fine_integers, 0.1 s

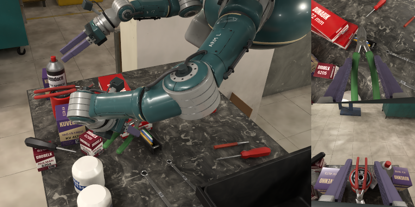R 537 137 241, 65 53 -55, 64 -77 0, 48. L 255 292 145, -6 -67 -74, -100 8 0, 50. Camera -33 851 669, 28 -77 -57, -93 -36 2
53668,13714,24116,-23624,-8495,-12800,4767,25458,29154,14465,17071,-18584,6563,4961

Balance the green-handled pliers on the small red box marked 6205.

53670,13735,24128,-23622,-8494,-12801,4767,26137,28997,14264,17251,-18455,6632,3967
